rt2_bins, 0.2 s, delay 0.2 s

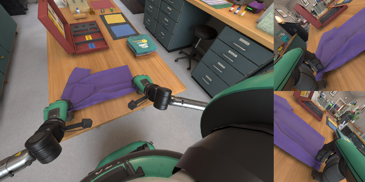R 405 -191 23, 32 -1 -95, 95 1 32, 27, tips 15 26 124, 21 68 125, 4 68 125, -12 68 122, -27 70 109. L 407 131 22, 33 0 -94, -94 1 -33, 26, tips 15 -26 124, 21 -66 125, 4 -67 125, -12 -67 122, -27 -69 109. Base. Head -25 50. Camera 130 -33 484, 47 -28 -84, -42 -90 6

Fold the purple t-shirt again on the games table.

0 127 128 129 128 136 128 150 128 124 128 128 132 128 128 132 128 128 132 128 128 132 128 128 129 129 129 138 128 149 128 133 128 128 123 128 128 124 128 128 123 128 128 123 128 128 128 128 128 128
